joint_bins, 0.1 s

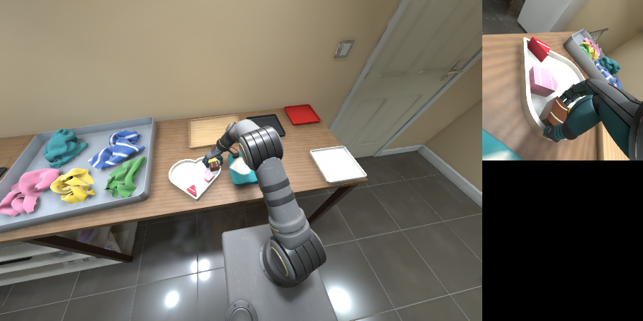R joints -17 44 -10 87 56 58 -116, 503 193 39, 1 3 -100, -2 100 3, 51, tips 13 7 104, 18 71 106, 4 71 105. Torso joints 562. Base. Head -10 52. Camera 14 146 677, 61 -11 -79, -17 -98 0

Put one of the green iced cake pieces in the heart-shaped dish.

128 127 128 128 128 129 129 167 128 128 128 128 128 128 128 128 128 128 128 128 128 128 128
